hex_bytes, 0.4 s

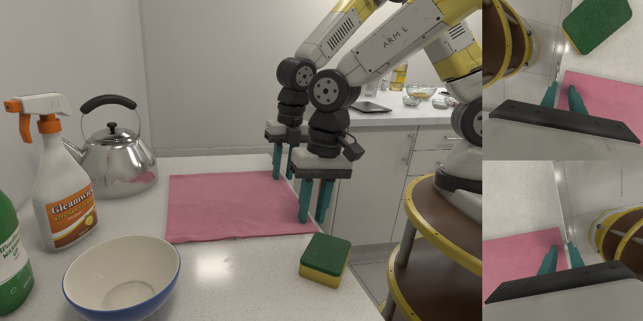R 120 353 773, -5 100 -1, 98 5 20, 26. L 155 353 568, -5 100 -1, -99 -5 -14, 26. Camera 1278, 1 38 93, 100 -3 0

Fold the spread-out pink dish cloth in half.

8077FE806800800800D50800800800800800800D4F
